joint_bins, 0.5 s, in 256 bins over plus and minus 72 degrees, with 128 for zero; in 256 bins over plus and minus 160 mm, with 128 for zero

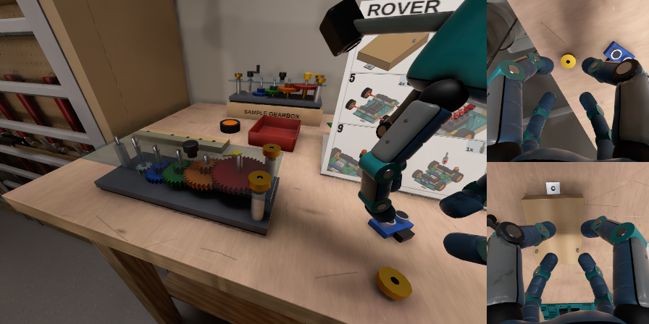R joints 49 97 -48 91 100 -87 -42, 406 -562 139, 0 0 -100, 62 78 0, 37, tips 0 -25 123, 26 0 123, 0 25 123, -25 0 123. L joints 91 16 -72 108 -91 91 139, 294 -39 103, -1 0 -100, 87 50 0, 42, tips 0 28 123, 28 0 123, 0 -28 123, -28 0 123. Torso joints 406. Base. Head 26 33. Camera 157 39 198, 75 37 -55, 44 -90 0

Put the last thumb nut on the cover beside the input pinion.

128 128 128 128 128 128 128 75 128 128 128 128 128 128 128 128 128 128 128 128 123 121 120 123 120 123 126 84 128 128 128 128 128 128 128 128 128 128 128 128 128 128 128 128 128 128
